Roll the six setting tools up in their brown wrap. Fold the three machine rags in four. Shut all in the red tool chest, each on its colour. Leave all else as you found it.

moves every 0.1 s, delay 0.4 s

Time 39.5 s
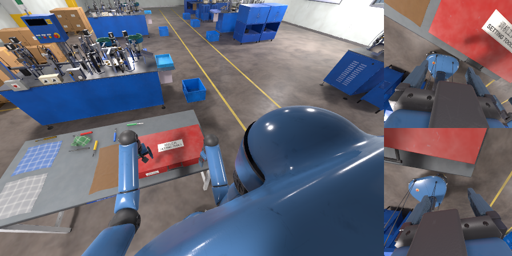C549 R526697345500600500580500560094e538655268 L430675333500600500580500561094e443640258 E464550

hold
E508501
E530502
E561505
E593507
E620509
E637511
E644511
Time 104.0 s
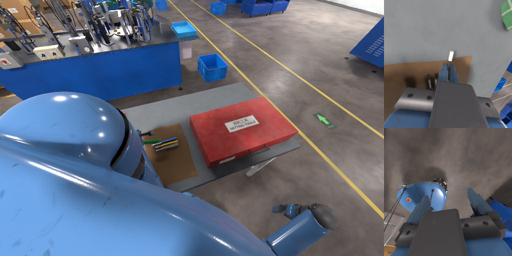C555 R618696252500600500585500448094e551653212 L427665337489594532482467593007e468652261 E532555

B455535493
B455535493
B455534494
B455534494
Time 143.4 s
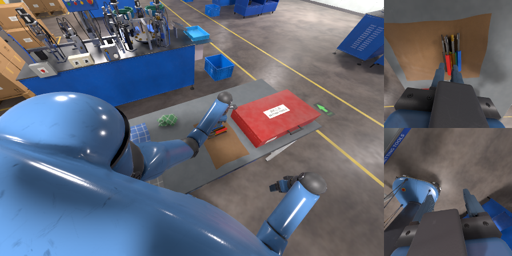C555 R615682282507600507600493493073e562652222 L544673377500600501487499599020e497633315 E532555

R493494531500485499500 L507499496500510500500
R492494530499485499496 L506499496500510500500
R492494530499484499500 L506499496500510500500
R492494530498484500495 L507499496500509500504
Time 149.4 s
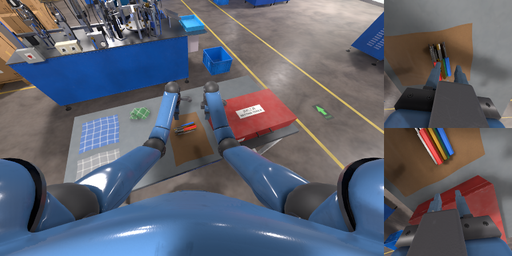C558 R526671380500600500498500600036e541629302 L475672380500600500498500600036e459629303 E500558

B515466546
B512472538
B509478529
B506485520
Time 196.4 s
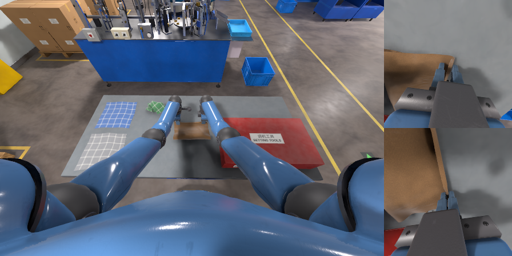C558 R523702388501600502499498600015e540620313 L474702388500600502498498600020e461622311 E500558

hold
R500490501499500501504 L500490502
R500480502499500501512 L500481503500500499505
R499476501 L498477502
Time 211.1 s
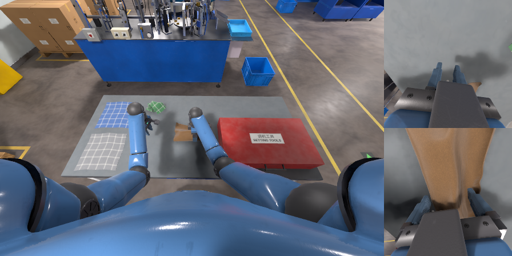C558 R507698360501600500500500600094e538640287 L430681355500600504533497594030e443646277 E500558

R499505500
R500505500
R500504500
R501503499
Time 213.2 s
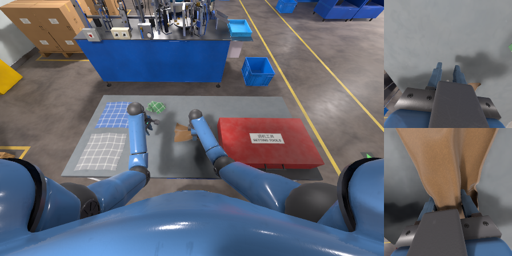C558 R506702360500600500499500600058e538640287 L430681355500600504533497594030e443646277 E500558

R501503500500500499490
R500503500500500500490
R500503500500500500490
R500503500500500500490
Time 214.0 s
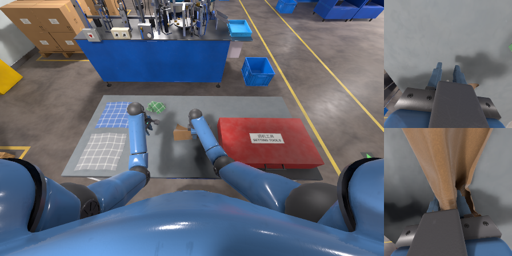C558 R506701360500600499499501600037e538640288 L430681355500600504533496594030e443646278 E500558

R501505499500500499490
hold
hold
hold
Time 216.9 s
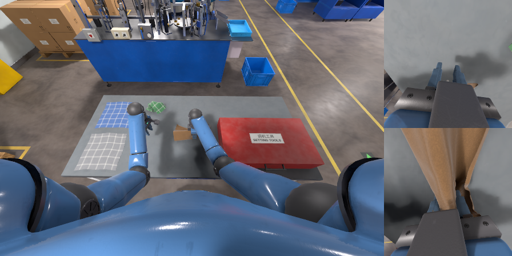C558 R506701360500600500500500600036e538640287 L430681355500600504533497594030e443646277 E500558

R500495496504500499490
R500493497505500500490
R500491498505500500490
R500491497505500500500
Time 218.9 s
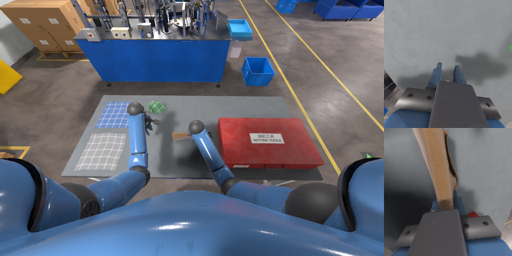C558 R507688352500595533499467595026e545649265 L430681355500600504533497594030e443646277 E500558

R500497498501500500500
hold
hold
hold
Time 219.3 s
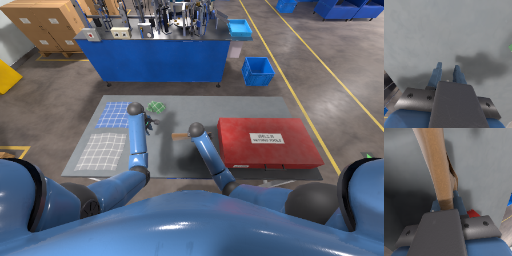C558 R507686350500593537499463593026e546650262 L430681355500600504533497594030e443646277 E500558

hold
hold
hold
hold
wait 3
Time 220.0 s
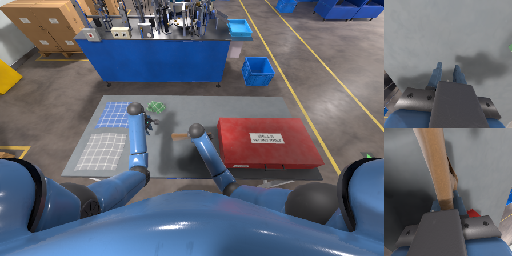C558 R507685350500593538499462593026e546650261 L430681355500600504533497594030e443646277 E500558

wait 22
R499499495497500500500
R499499491494500500500
R499498488492500500500
R500498485491500500500
R499499485490500500500
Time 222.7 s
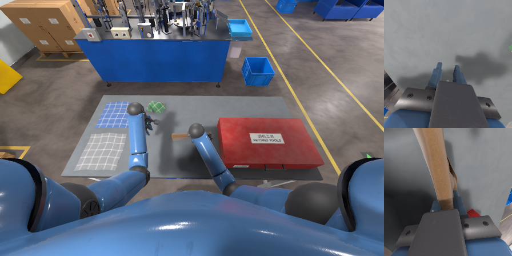C558 R507685350500593538499462593026e546650261 L430681355500600504533497594030e443646277 E500558

R499498487490500500500
R500498489489500500500
R500499490489500500500
R500499491489500500500
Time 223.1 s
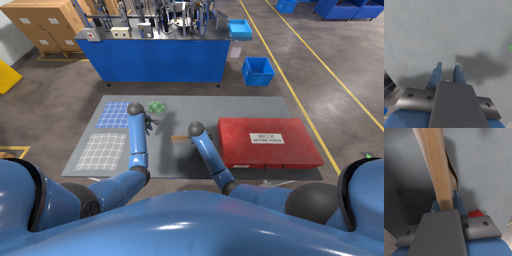C558 R506686345500596527499473596026e546650263 L430681354500600504533497594030e443646277 E500558

R500499492490500500500
R500499493492500501500
R500500494494500502500
R499501495495501503500
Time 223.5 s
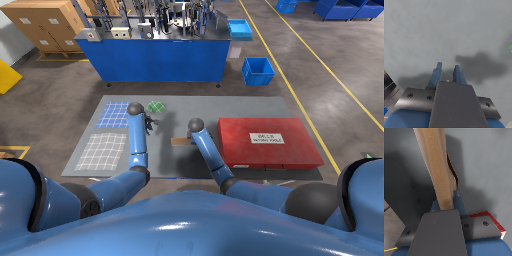C558 R506686340500599511499489599026e544649267 L430681355500600504533497594030e443646277 E500558

R499502496496501503500
R499503497496500503500
R499503497496500503500
R499503498496501503500
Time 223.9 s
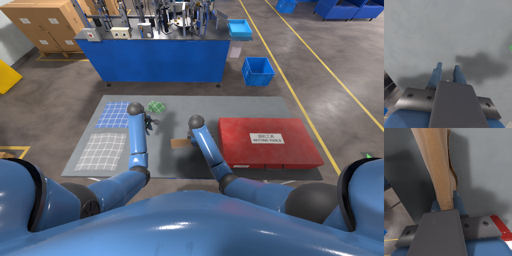C558 R506686337499600498499502600026e543648270 L430681355500600504533497594030e443646277 E500558

R499503499496501504500
R500503501496501503500
R500503503495501502500
R499503504494501502500
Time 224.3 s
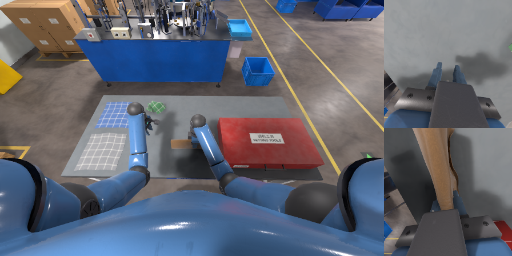C558 R506688335494599492500508600026e543648271 L430681355500600504533497594030e443646277 E500558

R499503505495500501500
R500503504496500501500
R500501503
R500499501499500500500
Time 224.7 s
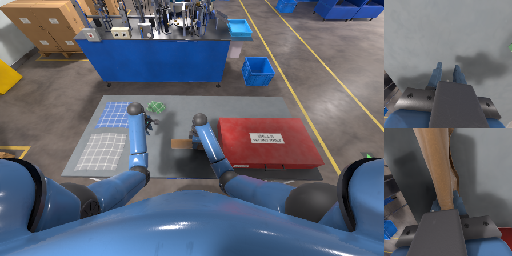C558 R505691336489598485501516599026e543647273 L430681355500600504533497594030e443646277 E500558

hold
R500498500
hold
hold
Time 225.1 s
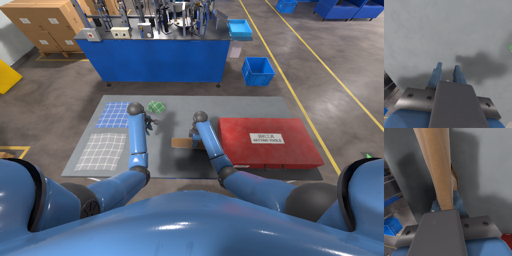C558 R505693338488597479501522598026e543645277 L430681354500600504533497594030e443646277 E500558

hold
hold
hold
hold
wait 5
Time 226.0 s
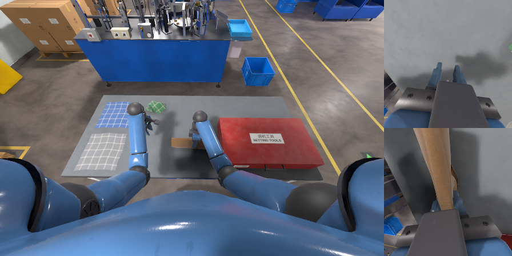C558 R505693338488597478501522598026e542645278 L430681355500600504533497594030e443646277 E500558

hold
hold
hold
hold
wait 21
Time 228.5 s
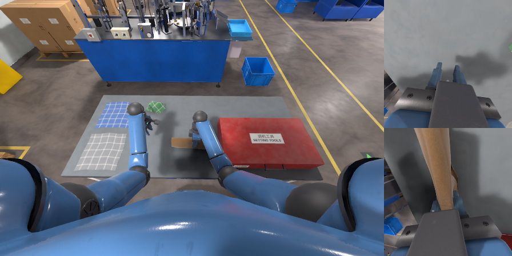C558 R505693338488597478501522598026e542645278 L430681355500600504533497594030e443646277 E500558

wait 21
R501499501499500499500
R501499503498500498500
R501499505497499497500
R501499506497498496500
R501499507497498496500
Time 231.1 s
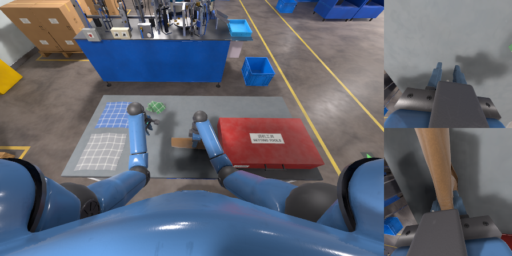C558 R505693338488597478501522597026e542645278 L430681355500600504533497594030e443646277 E500558

R501499507497499496500
R502499506498499497500
R502498505498498497500
R501498504498499497500
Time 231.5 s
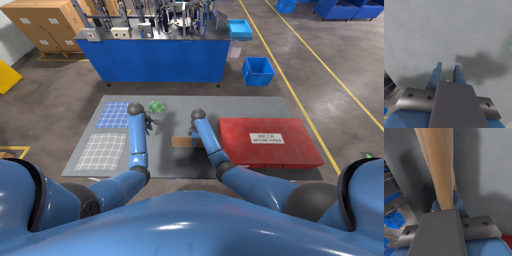C558 R506693340494596474500526596026e540643282 L430681355500600504533497594030e443646277 E500558

R500498503
hold
hold
hold
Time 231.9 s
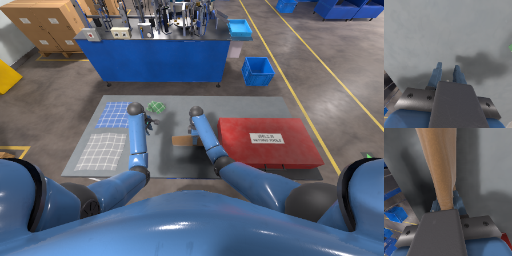C558 R506693343499595470499530595026e538640287 L430681355500600504533497594030e443646277 E500558

R500499499499499500500
R500499500498499500500
R500499502497500500500
R501500503496500500500
R501500502496500500500
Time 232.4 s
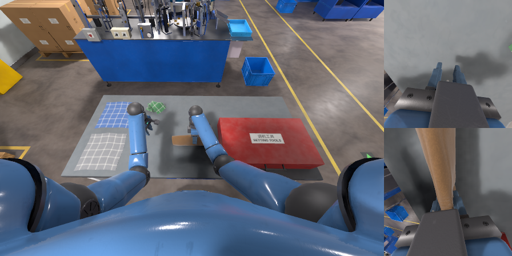C558 R506693344500595469500531595026e537639288 L430681355500600504533497594030e443646277 E500558

R500501502496500500500
R499501502496500500500
R500500502496500500500
R500500502496500500500
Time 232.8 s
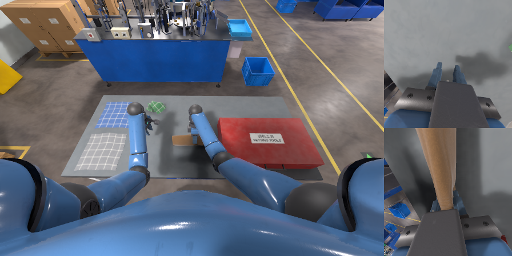C558 R506694345500594465499535594026e537637291 L430681355500600504533497594030e443646277 E500558

R500501502496500500500
R500501502496500500500
R500501502497500500500
R500501502497500500500
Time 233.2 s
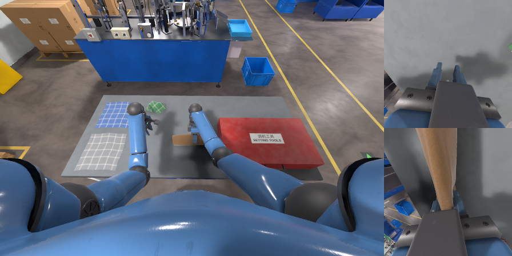C558 R506695346500591459499541591026e536634295 L430681355500600504533497594030e443646277 E500558

R500501501497500500500
R500502501498500500500
R500504502498500499500
R500498499500500500500
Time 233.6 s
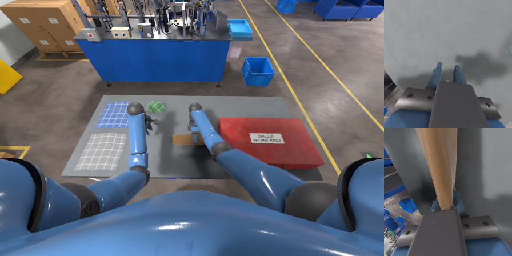C558 R506696346500589454499546589026e534631300 L430681355500600504533497594030e443646277 E500558

R500498498
hold
hold
hold
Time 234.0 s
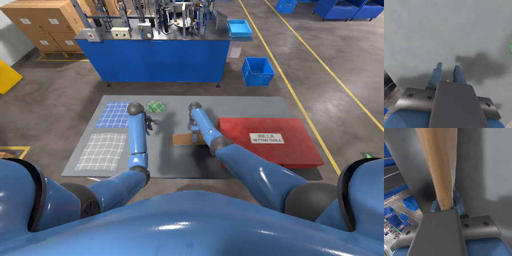C558 R506697348501586450499550586026e533626305 L430681355500600504533497594030e443646277 E500558

hold
hold
hold
hold
hold
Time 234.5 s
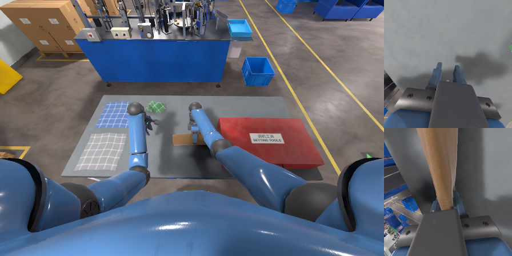C558 R506696347500587451499549587026e534628303 L430681355500600504533497594030e443646277 E500558

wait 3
R500500499500500499514
R500500499500500499510
R500500500
R500501500500500500515
hold
R500500501500500500510
hold
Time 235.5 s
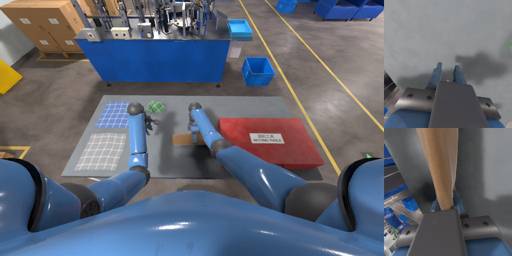C558 R506697347501587451499549587026e534628303 L430681355500600504533497594030e443646277 E500558

R501499500500500500509
R501500499
R501500500500500500505
hold
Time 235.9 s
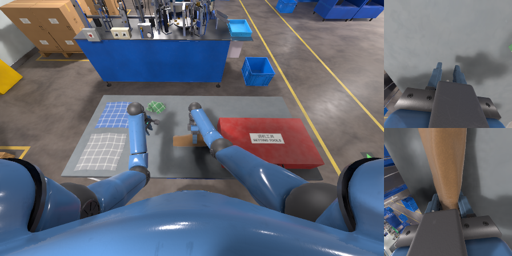C558 R506697347501587451499549587048e533628303 L430681355500600504533497594030e443646277 E500558

hold
hold
hold
R500498502503500500500
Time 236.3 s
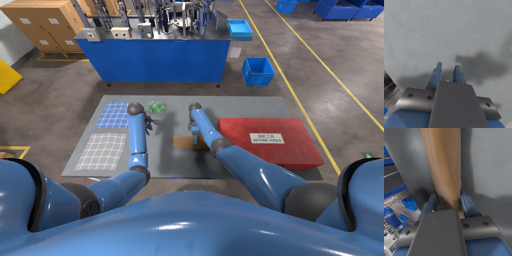C558 R507697347501587451499549587058e534628303 L430681355500600504533497594030e443646277 E500558

R499496504505500500506
R499494506506500500500
R500493507507501500510
R500492506508501500500
R500492505508500500500
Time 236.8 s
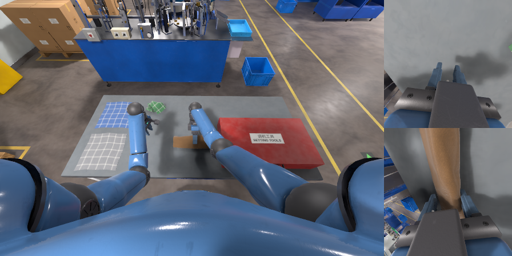C558 R507697347501588452499548588058e534628302 L430681355500600504533497594030e443646277 E500558

R500491504509500500500
R500491504510500501504
R501490504510500501500
R502488504509500500500
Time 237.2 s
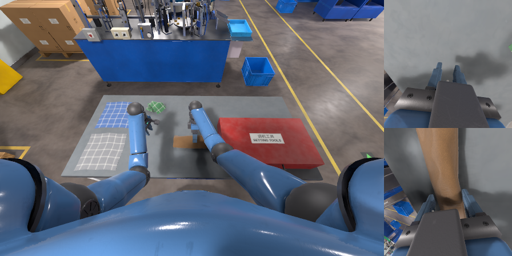C558 R506694350500593462500538593068e535632299 L430681355500600504533497594030e443646277 E500558

R502488503509500500500
R502489503508500500503
R503491502507500500500
R503491501507500500500
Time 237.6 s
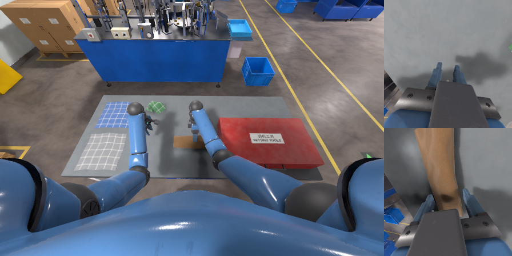C558 R506690353499597476500524597072e537637293 L430681355500600504533497594030e443646277 E500558

R504491498507500500500
R506491496507500499500
R506493494506500499500
R506494493506500500500
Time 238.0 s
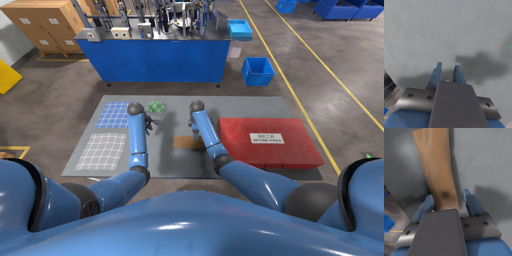C558 R508685354499599489500511599075e538640288 L430681355500600504533497594030e443646277 E500558

R505495494505500500500
R503496495
R501498497501500499500
hold
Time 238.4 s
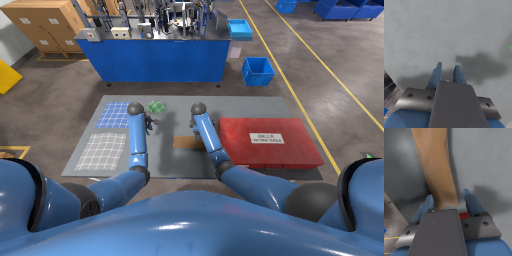C558 R510681352500600500500500600075e540643282 L430681355500600504533497594030e443646277 E500558

R500500500500500500500
hold
R500500499500500500494 L501500498
R498501491501501500500 L507501492501498500500
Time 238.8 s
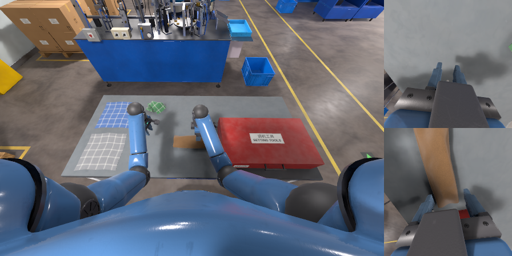C558 R511679350500600505500495600075e542645278 L430681355500600504533497594030e443646277 E500558

R496502482501502500484 L513503484501496499505
R494504474501504500500 L518504476502495499500
R492505469502505500473 L521504472502493499504
R491505467502504500500 L522505470502493499500
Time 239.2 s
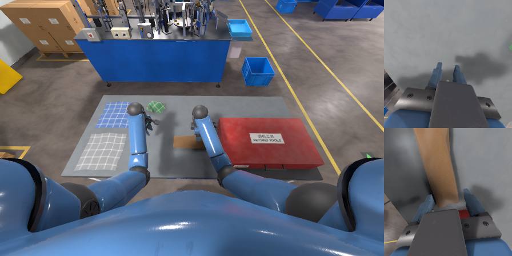C558 R511680350500600505500495600075e542645278 L431681354500600504532496595030e443646277 E500558

R491505468502504500491 L522505471502493499500
R492505471501504500500 L520505473502493499500
R493505474501503500496 L517505476502494499500
R495504480501503500500 L513504481501496499500
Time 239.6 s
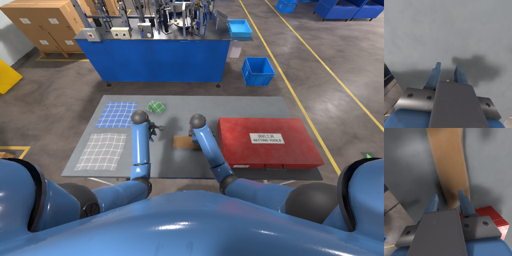C558 R508682338501600508506492600048e544648269 L439683343501600507524493597035e446649266 E500558

R496503485 L509503486500497499505
R498501492500501500500 L505501493
hold
hold
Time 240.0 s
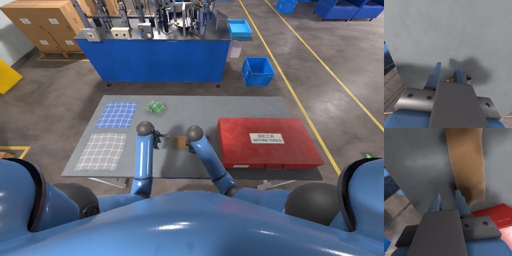C558 R505684325501599510511490599037e547651259 L448685332501599510514490598034e448652252 E500558

L500500500500500500497
hold
hold
L500500500
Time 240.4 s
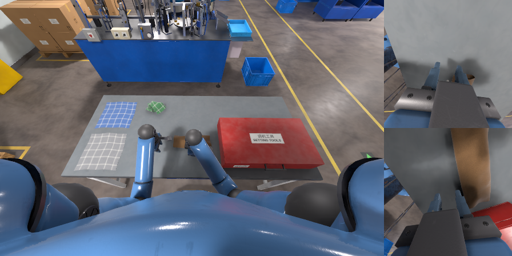C558 R504684322502599511513489599037e548651256 L450686329501599510512490599039e448652248 E500558

hold
hold
R500500500
hold
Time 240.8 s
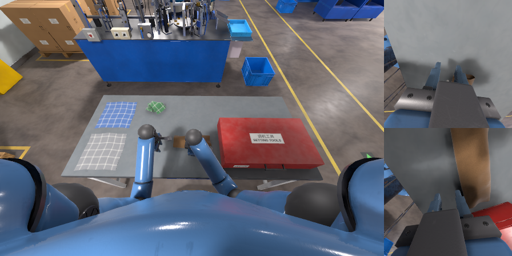C558 R504684323501599511513489599037e548651256 L450686329501599510512490599037e448652248 E500558

B500502500
B501507501
B503515503
B504523504
B505531505
B506538507
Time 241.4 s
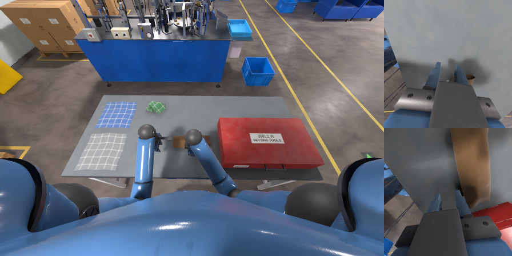C558 R504684323501599511513489599037e548651256 L450686329501599510512490599037e448652248 E500558

B508545508
B508549508
B509553509
B509558510
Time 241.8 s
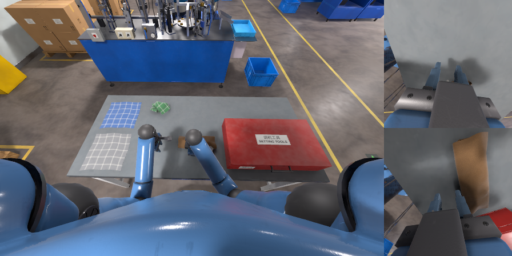C558 R504684322501599510513489599037e547651256 L449686329501599510512490599037e447652247 E500558

B510561510
B510563511
B510564511
B510564511
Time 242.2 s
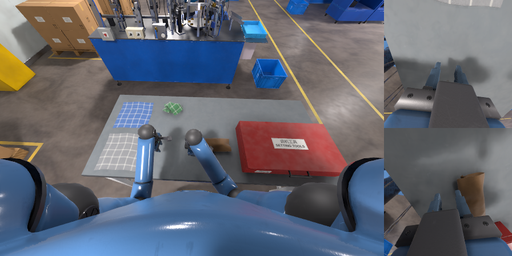C558 R504684323501599510513489599037e548651256 L449686329501599510512490599037e448652247 E500558

B510563511
B510560511
B510557510
B509553509
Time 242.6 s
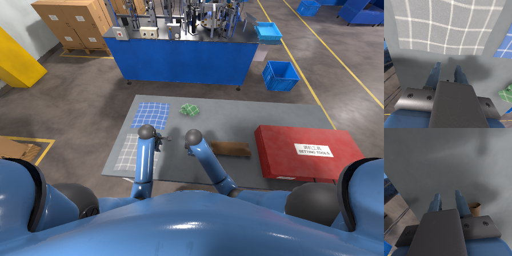C558 R504684322502599510513489599037e549651256 L450686329501599510512490599037e448652247 E500558

B508549508
B507543507
B506536506
B505529505
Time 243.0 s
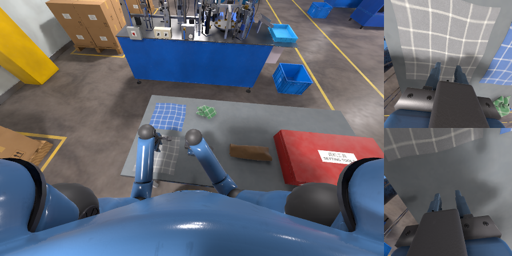C558 R504684323502599510513489599037e549651256 L450686329501599510512490599037e449652247 E500558

B504522504
B502514503
B501506501
hold
